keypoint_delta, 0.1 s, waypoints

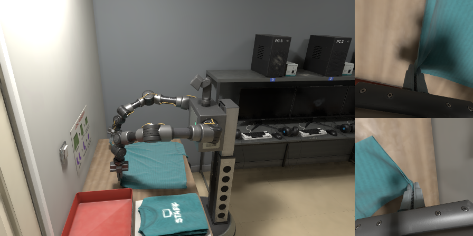R -526 938 1694, -39 92 -7, -90 -40 -15, 3. L -348 956 1239, -3 100 0, 99 3 16, 3. Base. Camera 1025, 1 39 92, 100 -2 0

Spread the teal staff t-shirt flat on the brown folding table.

R476504492478492497487493499 L494503499461499493470494495 B501500500
